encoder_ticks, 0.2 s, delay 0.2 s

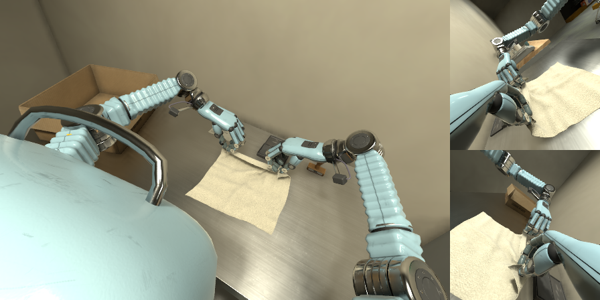R joints 78 41 -43 56 111 -76 -60, 640 -41 971, 0 3 -100, 10 99 3, 1, tips 16 81 125, 24 98 127, 7 99 127, -11 95 122, -28 98 106. L joints 77 56 -53 59 126 -75 -70, 632 150 971, 4 -3 -100, -13 99 -3, 0, tips 17 -83 124, 24 -99 127, 6 -99 126, -11 -96 122, -27 -100 106. Torso joints 330. Camera 135 -91 1462, 66 33 -68, 51 -85 9
2939,2514,1557,2685,3307,1181,1370,1,16,81,125,24,98,127,7,99,127,-11,95,122,-28,98,106,2925,2690,1445,2719,3480,1200,1249,0,17,-83,124,24,-99,127,6,-99,126,-11,-96,122,-27,-100,106,330

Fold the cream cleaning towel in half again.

2940,2511,1557,2680,3306,1181,1368,0,16,84,124,24,95,126,7,97,127,-11,95,122,-28,98,106,2927,2689,1445,2716,3480,1198,1250,0,17,-84,123,24,-97,126,6,-98,126,-11,-96,122,-27,-100,106,330
